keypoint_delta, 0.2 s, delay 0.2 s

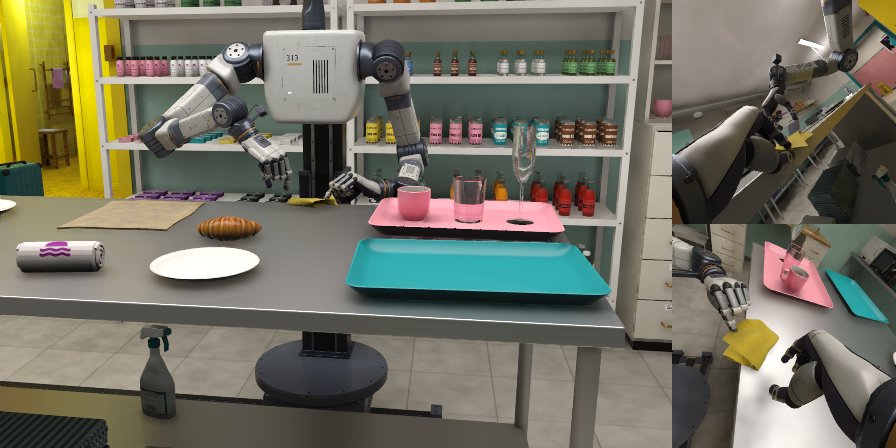R -156 325 1769, 12 98 18, 82 0 -57, 25, tips 15 19 124, 15 75 126, 7 43 74, -10 41 66, -22 39 59. L -22 382 1837, -80 50 -33, 49 87 12, 0, tips 15 -36 125, 17 -54 126, 6 -43 74, -10 -40 66, -21 -39 60. Base. Camera 1288, 0 24 97, 100 1 0

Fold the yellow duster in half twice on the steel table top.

R500500500496500503504500498t500500500i500500500m500500500r500500500l500500500 L501503500501500501501501500t500492500i500504499m500500500r500500500l500500500 B500500500
